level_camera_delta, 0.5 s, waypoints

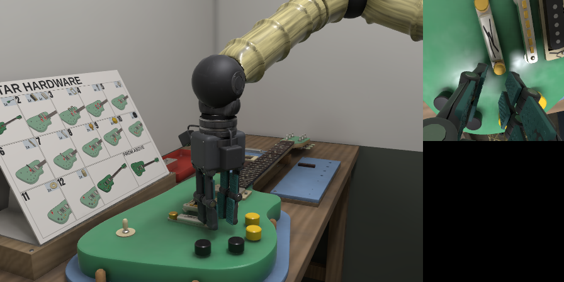R 10 297 670, -1 100 0, 84 0 54, 28. Base. Camera 379, 0 24 97, 100 0 0

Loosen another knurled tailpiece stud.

R502513501500500500496
